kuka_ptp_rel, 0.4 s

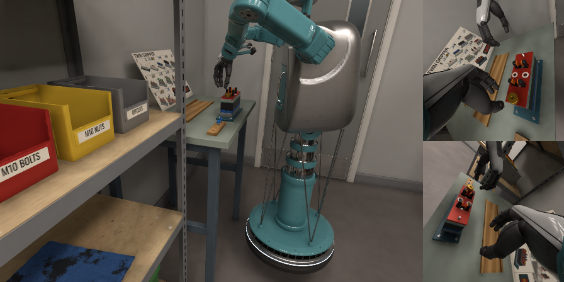R joints 115 62 -102 131 88 -51 16, 411 -151 1016, 0 1 -100, 56 83 1, 52, tips 15 13 125, 24 80 125, 7 80 125. L joints 130 38 -119 132 74 -41 52, 398 64 1004, -1 2 -100, -63 78 2, 28, tips 15 -25 124, 24 -69 125, 6 -68 125. Torso joints 281. Base. Camera 297 1230 1210, 11 -92 -37, -99 -13 3

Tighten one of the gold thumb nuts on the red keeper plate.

R: GRIP(52.5)
L: PTP_REL {A1 -1.74, A2 1.94, A3 0.78, A4 -8.48, A5 21.73, A6 2.54, A7 -36.29}
L: GRIP(28.6)
